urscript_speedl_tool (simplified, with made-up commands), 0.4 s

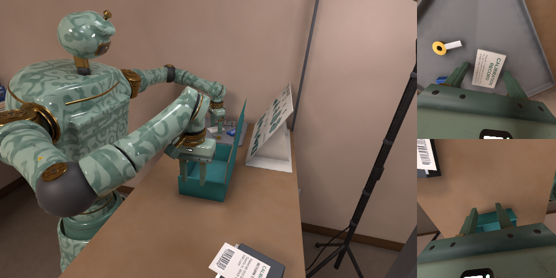R -39 397 509, 0 100 1, -96 0 26, 40. L 44 546 1145, 0 100 0, -40 0 92, 79. Base. Camera 565, 0 47 88, 100 0 0

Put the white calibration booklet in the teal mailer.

right: speedl(in_tool([0.000, 0.000, 0.000, 0.00, 0.00, 0.00]), a=5)
right: rq_move(162)
left: speedl(in_tool([0.000, 0.000, 0.003, 0.01, -0.02, 0.00]), a=5)
left: rq_move(167)
set_base([0.000, 0.000, 0.000])
